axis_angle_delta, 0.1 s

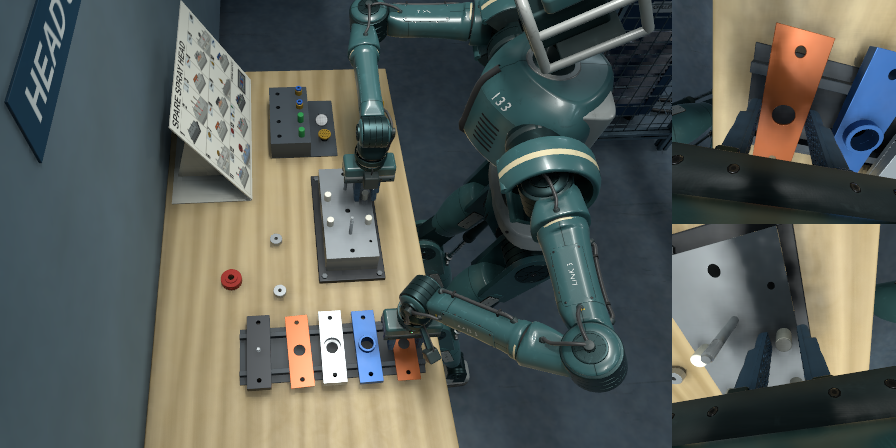R 348 47 80, 0 2 -100, -99 -11 0, 28. L 264 385 27, 0 0 -100, 99 11 0, 47. Base. Camera 452 875 1179, -3 -56 -83, -100 -2 5

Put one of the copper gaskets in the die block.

right position: 0.0 -0.1 1.0
left position: 0.0 0.0 1.0; gripper: 3.7
